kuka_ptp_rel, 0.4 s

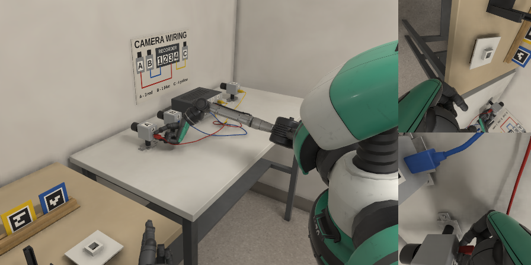R joints 25 66 4 66 90 -60 143, 592 -619 61, 98 16 -9, -10 5 -99, 0, tips 12 37 124, 16 60 126, 6 44 65, -10 42 58, -21 41 52. L joints 68 62 -71 125 91 -22 148, 478 -6 135, 24 -93 27, -27 20 94, 15, tips 15 -26 124, 15 -68 125, 6 -43 74, -10 -40 66, -22 -40 60. Torso joints 206. Base. Camera 323 489 612, 8 -90 -43, -100 -9 0

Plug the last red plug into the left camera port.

R: PTP_REL {A1 0.25, A2 -0.06, A3 -0.20, A4 -0.13, A5 -0.07, A6 -0.02, A7 -0.02}
R: GRIP(19.3)
R: SET_thumb({thumb_x 0.3, thumb_y -18.6, thumb_z 2.4})
R: SET_index({index_x -3.0, index_y 16.2, index_z 2.5})
R: SET_middle({middle_x 0.0, middle_y -0.5, middle_z 4.4})
R: SET_ring({ring_x -0.8, ring_y 0.0, ring_z 6.0})
R: SET_little({little_x -0.8, little_y 0.5, little_z 3.5})
L: PTP_REL {A1 -0.02, A2 -0.07, A3 0.01, A4 -0.12, A5 0.13, A6 -0.03, A7 -0.14}
L: GRIP(14.6)
